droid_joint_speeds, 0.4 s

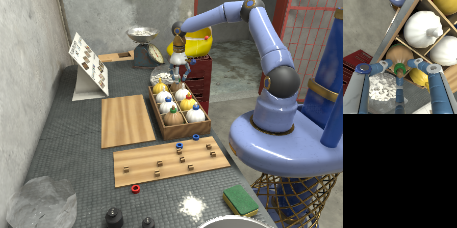R joints 98 54 60 86 -48 68 -36, 310 -463 115, 2 0 -100, 99 11 2, 39, tips 0 -27 146, 23 14 146, -24 14 146. Torso joints 457. Base. Camera 591 661 632, -18 -83 -53, -98 22 -1

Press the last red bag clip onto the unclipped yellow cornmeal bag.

[0.01, -0.05, 0.03, -0.03, 0.05, 0.06, -0.03, 0.73, 0.000, 0.000, 0.000, 0.000, 0.000, 0.000, 0.000, 0.000, 0.000, 0.000, 0.000, 0.000, 0.000]
